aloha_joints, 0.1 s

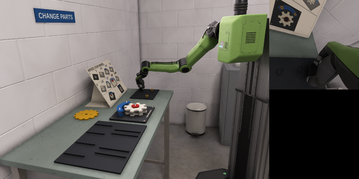R joints 19 39 72 -82 53, 478 -561 35, -19 -8 -98, 39 -92 0, 20, tips 15 22 124, 14 70 125, 6 44 69, -10 40 61. Torso joints 785. Base. Camera 798 1038 512, -16 -95 -29, -98 18 -5
[0.333, 0.678, 1.262, -1.439, 0.920, 0.21, 0.015, 0.022, 0.124, 0.014, 0.070, 0.125, 0.006, 0.044, 0.069, -0.010, 0.040, 0.061, 0.785, 0.000, 0.000, 0.000]

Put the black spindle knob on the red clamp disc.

[0.343, 0.690, 1.342, -1.524, 0.895, 0.06, 0.016, 0.035, 0.122, 0.016, 0.057, 0.122, 0.006, 0.044, 0.066, -0.010, 0.041, 0.058, 0.785, 0.000, 0.000, 0.000]
